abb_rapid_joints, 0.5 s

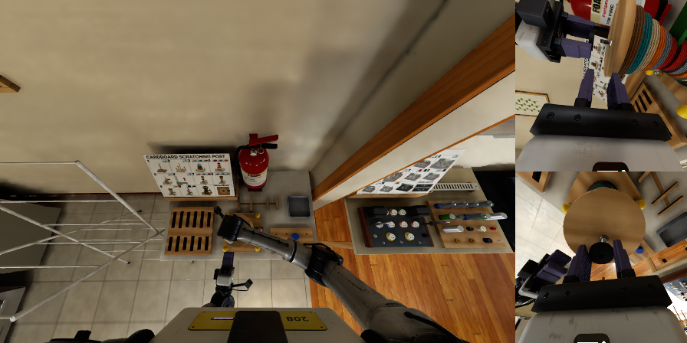R joints 13 1 -70 94 13 -97 18, 246 93 284, -1 0 -100, 80 -60 -1, 37. L joints -28 22 -54 82 -125 -68 45, 146 124 250, 100 -9 0, 0 -1 -100, 24. Torso joints 699. Base. Head 0 69. Camera 216 0 1074, 36 0 -93, 0 -100 0
T_ROB_R: MoveAbsJ [12.9,1.3,-69.9,94.3,13.0,-97.5,17.8], vmax, fine, tool0;
T_ROB_R: g_MoveTo 37.2;
T_ROB_L: MoveAbsJ [-28.4,21.7,-53.6,82.0,-125.0,-68.0,45.1], vmax, fine, tool0;
T_ROB_L: g_MoveTo 24.4;
Set_torso [698.6];
Set_base [0.0,0.0,0.0];
Set_head [0.1,68.8];

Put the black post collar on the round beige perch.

T_ROB_R: MoveAbsJ [13.0,1.6,-69.9,92.5,12.7,-95.3,17.3], vmax, fine, tool0;
T_ROB_R: g_MoveTo 32.6;
